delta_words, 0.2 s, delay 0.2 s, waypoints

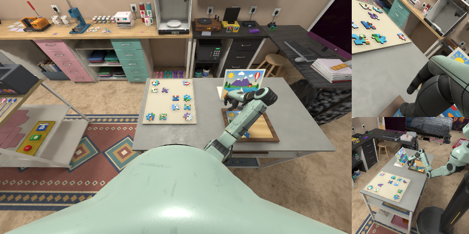R 345 632 491, -1 100 5, -33 -5 94, 11, tips 20 35 148, 21 78 150, 8 52 90, -14 48 79. Base. Head 0 57. Camera 723, -1 84 54, 100 1 0

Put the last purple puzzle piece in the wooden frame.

R left 48 down 2 away 11 tipnear 1 cw 8 tipleft 1 open 1t500500500i500500500m500500500r500500499 B500500500
